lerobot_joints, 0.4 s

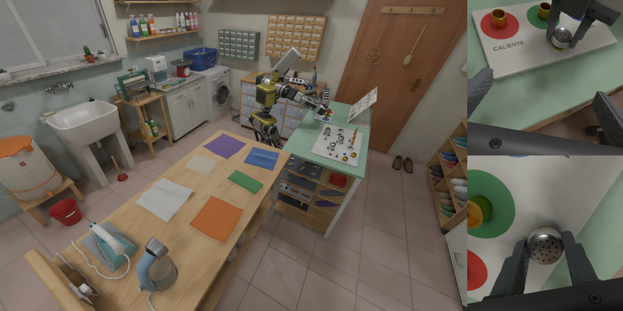R joints 56 47 -50 94 -113 104 151, 475 -280 890, 1 0 -100, -91 42 -1, 37. L joints 84 5 -91 56 -50 55 116, 519 -142 952, -11 -77 -63, -99 14 0, 110. Torso joints 389. Base. Camera -1332 -1322 1797, 44 64 -63, 83 -56 1
{"right_j1.pos": 56.0, "right_j2.pos": 46.8, "right_j3.pos": -49.6, "right_j4.pos": 93.7, "right_j5.pos": -112.6, "right_j6.pos": 104.3, "right_j7.pos": 150.5, "right_grip.pos": 34, "left_j1.pos": 83.6, "left_j2.pos": 5.0, "left_j3.pos": -91.0, "left_j4.pos": 55.7, "left_j5.pos": -50.0, "left_j6.pos": 54.7, "left_j7.pos": 116.1, "left_grip.pos": 100, "t1.pos": 389.4, "forward.pos": 0.0, "left.pos": 0.0, "turn_left.pos": 0.0}

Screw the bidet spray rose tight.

{"right_j1.pos": 56.1, "right_j2.pos": 46.5, "right_j3.pos": -49.6, "right_j4.pos": 93.2, "right_j5.pos": -112.4, "right_j6.pos": 104.7, "right_j7.pos": 151.1, "right_grip.pos": 25, "left_j1.pos": 83.6, "left_j2.pos": 5.0, "left_j3.pos": -91.0, "left_j4.pos": 55.7, "left_j5.pos": -50.0, "left_j6.pos": 54.7, "left_j7.pos": 116.1, "left_grip.pos": 100, "t1.pos": 389.4, "forward.pos": 0.0, "left.pos": 0.0, "turn_left.pos": 0.0}
